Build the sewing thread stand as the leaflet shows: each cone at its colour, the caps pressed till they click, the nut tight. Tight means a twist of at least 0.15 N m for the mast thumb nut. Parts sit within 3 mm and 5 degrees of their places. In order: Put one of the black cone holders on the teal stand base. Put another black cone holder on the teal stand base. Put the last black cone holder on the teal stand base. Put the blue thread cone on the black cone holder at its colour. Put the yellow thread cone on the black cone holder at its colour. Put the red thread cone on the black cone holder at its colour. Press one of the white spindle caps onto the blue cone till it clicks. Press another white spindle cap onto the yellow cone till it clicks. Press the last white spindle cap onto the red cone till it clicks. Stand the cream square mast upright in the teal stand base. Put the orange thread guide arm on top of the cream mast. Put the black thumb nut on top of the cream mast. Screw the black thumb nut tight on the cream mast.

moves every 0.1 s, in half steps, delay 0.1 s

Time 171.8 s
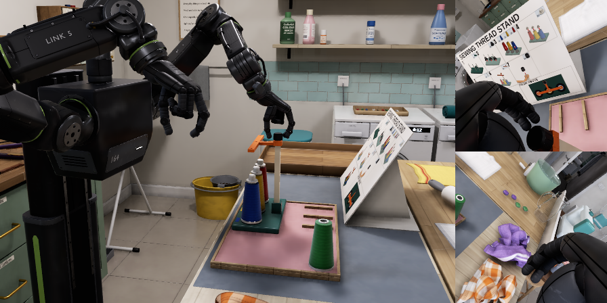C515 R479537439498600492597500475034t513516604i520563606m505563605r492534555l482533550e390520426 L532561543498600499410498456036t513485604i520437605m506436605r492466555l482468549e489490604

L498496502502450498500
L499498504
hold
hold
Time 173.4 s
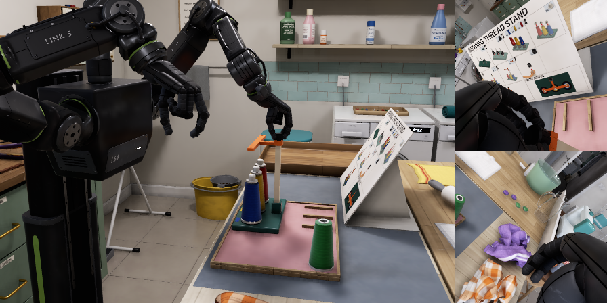C515 R479537439498600493597500475034t513516604i520563606m505563605r492534555l482533550e390520426 L532562543500600501408500462012t514473604i522448605m502448604r492466552l482467546e485486598

L499498504498560502500e532540581
L499498504498560502500t502470485r500500498l500499498e532546581
L497498503500560500500e534556579
L497498503500558500500e529556574
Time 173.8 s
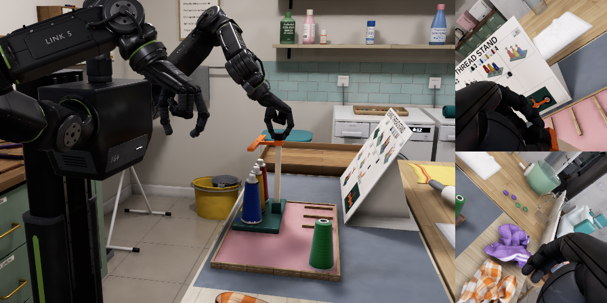C515 R479537439498600493597500475034t513516604i520563606m505563605r492534555l482533550e390520426 L532562543499600501400499497013t514473604i522447605m502448604r492466549l482466544e489491610

L498498502498558500500t501470485r500499499l500499499e528564569
L500498502498558500500
L500498502498560502500
L497498503500560502500
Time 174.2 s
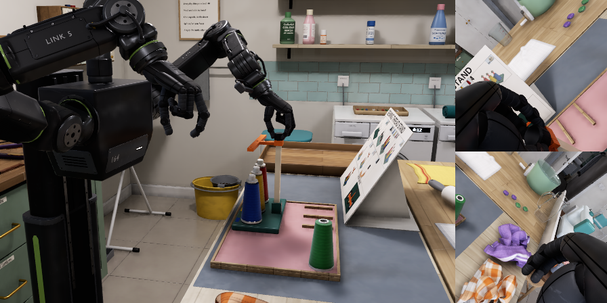C515 R479537439498600493597500475034t513516604i520563606m505563605r492534555l482533550e390520426 L532562543500600501405500531013t513473604i522447605m502448605r492466548l482465543e493501622

L497498503500560502500i495518492r500499499
L497498503500560500500
L500498502498558500500
L500498502498558502500
